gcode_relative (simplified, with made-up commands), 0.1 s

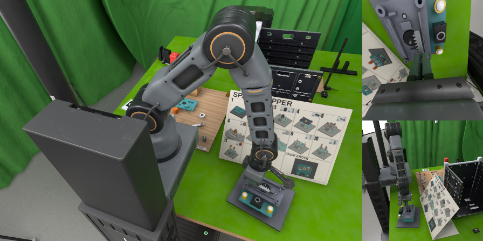R 96 -331 123, 0 1 -100, -97 23 0, 5. Base. Camera -363 -300 851, 63 31 -71, 37 -93 -7

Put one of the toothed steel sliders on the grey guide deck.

G91 G1 X0.0 Y-0.4 Z-1.1 A0.0 B0.0 C0.0 S0.3
